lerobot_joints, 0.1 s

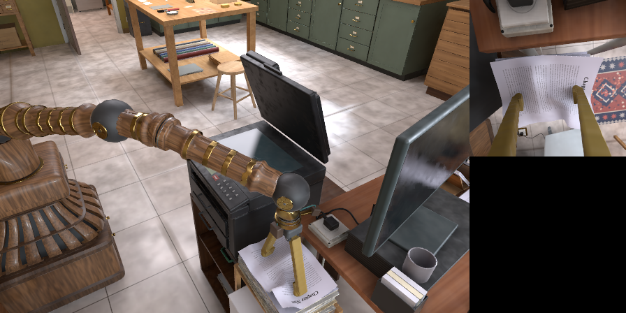R joints 55 72 32 0 77 -57, 719 -1007 708, 0 0 -100, 3 -100 0, 140. Camera 311 -1480 1585, 38 71 -59, 87 -49 -3
{"j1.pos": 55.2, "j2.pos": 71.8, "j3.pos": 31.7, "j4.pos": -0.2, "j5.pos": 76.6, "j6.pos": -56.6, "grip.pos": 100}

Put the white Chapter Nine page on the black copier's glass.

{"j1.pos": 54.8, "j2.pos": 72.4, "j3.pos": 30.9, "j4.pos": -0.2, "j5.pos": 76.8, "j6.pos": -54.8, "grip.pos": 100}
